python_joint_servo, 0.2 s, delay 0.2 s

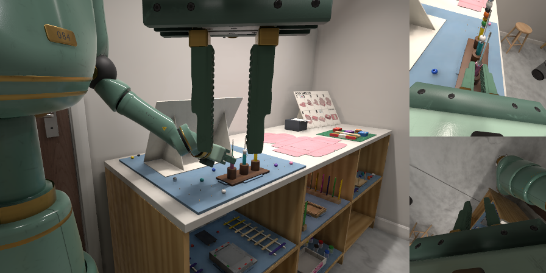R joints 23 6 -19 99 119 164 34, 416 -169 1102, 0 0 -100, -100 -8 0, 26. L joints -3 0 8 60 -76 -41 120, 374 420 885, 58 67 -46, 76 -65 0, 13. Torso joints 596. Base. Camera 430 -345 1142, -18 96 -23, 98 18 0
right.servo_j([0.400, 0.105, -0.337, 1.730, 2.084, 2.871, 0.586])
right.gripper.move(0.026)
left.servo_j([-0.057, 0.008, 0.135, 1.052, -1.335, -0.718, 2.099])
left.gripper.move(0.013)
torso.move(0.596)
base.move(0.000, 0.000, 0.000)

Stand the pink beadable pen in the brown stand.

left.servo_j([-0.055, 0.010, 0.135, 1.048, -1.336, -0.716, 2.101])
left.gripper.move(0.026)
